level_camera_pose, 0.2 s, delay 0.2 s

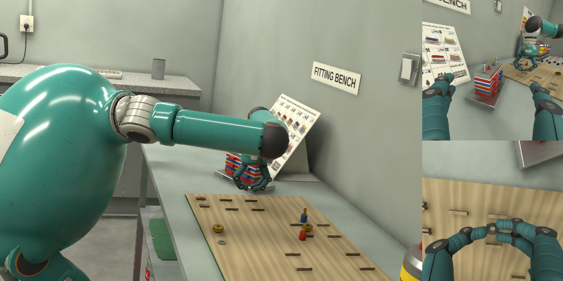R 181 534 1565, 0 100 0, 93 0 36, 13, tips 0 -17 129, 12 13 131, -12 13 131. L 33 454 1877, 84 9 -54, -54 0 -84, 126, tips 0 75 145, 12 -74 147, -12 -74 147. Base. Camera 583, 3 24 97, 99 -11 0
R545633641500600500593500536013t500500500i500500500m500500500 L508613719584509446446500416126t500500500i500500500m500500500 B500500500

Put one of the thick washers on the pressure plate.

R546632645501600500592499539010t500502499i500498499m500498499
